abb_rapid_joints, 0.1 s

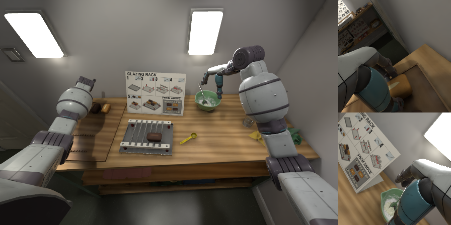R joints 50 22 -23 99 43 -91 -3, 741 -121 281, 0 0 -100, 82 57 0, 119, tips 21 -14 152, 30 130 154, 6 130 155. L joints 45 37 -7 52 -4 -87 82, 692 758 36, 0 0 -100, 15 -99 0, 41, tips 22 -28 153, 34 -90 155, 9 -90 155. Torso joints 566. Base. Camera 110 13 726, 67 12 -73, 17 -99 0
T_ROB_R: MoveAbsJ [50.3,21.7,-22.7,98.6,42.9,-91.4,-2.6], vmax, fine, tool0;
T_ROB_R: g_MoveTo 119.0;
T_ROB_R: Set_thumb [21.3,-13.5,151.9];
T_ROB_R: Set_index [29.9,129.6,153.6];
T_ROB_R: Set_middle [5.8,130.3,154.5];
T_ROB_L: MoveAbsJ [45.1,36.5,-7.2,51.7,-3.7,-86.7,82.1], vmax, fine, tool0;
T_ROB_L: g_MoveTo 40.9;
T_ROB_L: Set_thumb [21.5,-28.5,153.1];
T_ROB_L: Set_index [33.7,-89.7,154.5];
T_ROB_L: Set_middle [9.4,-89.9,154.7];
Set_torso [565.9];
Set_base [0.0,0.0,0.0];

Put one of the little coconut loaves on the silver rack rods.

T_ROB_R: Set_thumb [21.3,-13.4,152.0];
T_ROB_R: Set_index [30.0,129.5,153.6];
T_ROB_R: Set_middle [5.7,130.2,154.5];
T_ROB_L: MoveAbsJ [45.0,36.6,-7.2,51.9,-3.7,-86.9,82.0], vmax, fine, tool0;
T_ROB_L: g_MoveTo 25.2;
T_ROB_L: Set_thumb [22.2,-36.5,151.7];
T_ROB_L: Set_index [33.6,-86.0,153.7];
T_ROB_L: Set_middle [8.9,-86.4,153.8];
